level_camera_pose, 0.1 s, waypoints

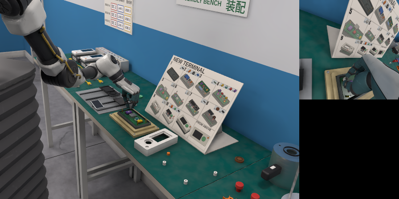R -57 572 1204, 0 100 0, 99 0 -10, 1, tips 15 34 125, 16 56 126, 7 44 67, -10 41 60, -21 40 55. Base. Camera 625, 2 41 91, 100 -5 0
R486643551500600500599500490001t500500500i500500500m500500500r500500500l500500500 B500500500

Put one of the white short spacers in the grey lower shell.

R486645551499600500599501490000t501505499i501495499r500499501l501500501 B499500500
